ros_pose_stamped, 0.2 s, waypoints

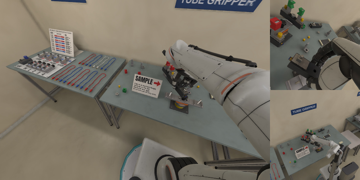R 518 70 199, 0 2 -100, 63 -78 -2, 34, tips 22 38 176, 33 93 178, 9 93 178, -14 60 80, -31 60 72. Base. Camera 13 186 643, 61 25 -76, 38 -93 0
pose: {position: {x: 0.5180, y: 0.0696, z: 0.1994}, orientation: {x: -0.942, y: -0.335, z: -0.005, w: 0.010}}
gripper: {position: 0.0341}
thumb: {thumb_x: 0.0218, thumb_y: 0.0376, thumb_z: 0.1763}
index: {index_x: 0.0329, index_y: 0.0931, index_z: 0.1780}
middle: {middle_x: 0.0086, middle_y: 0.0930, middle_z: 0.1780}
ring: {ring_x: -0.0142, ring_y: 0.0601, ring_z: 0.0795}
little: {little_x: -0.0313, little_y: 0.0596, little_z: 0.0723}
base: {forward: 0.0000, left: 0.0000, turn_left: 0.000}

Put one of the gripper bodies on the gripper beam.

pose: {position: {x: 0.5219, y: 0.0065, z: 0.2094}, orientation: {x: -0.974, y: -0.228, z: -0.002, w: 0.003}}
gripper: {position: 0.0196}
thumb: {thumb_x: 0.0238, thumb_y: 0.0631, thumb_z: 0.1688}
index: {index_x: 0.0314, index_y: 0.0813, index_z: 0.1743}
middle: {middle_x: 0.0087, middle_y: 0.0805, middle_z: 0.1733}
ring: {ring_x: -0.0144, ring_y: 0.0605, ring_z: 0.0791}
little: {little_x: -0.0308, little_y: 0.0596, little_z: 0.0724}
base: {forward: 0.0000, left: -0.0002, turn_left: -0.001}
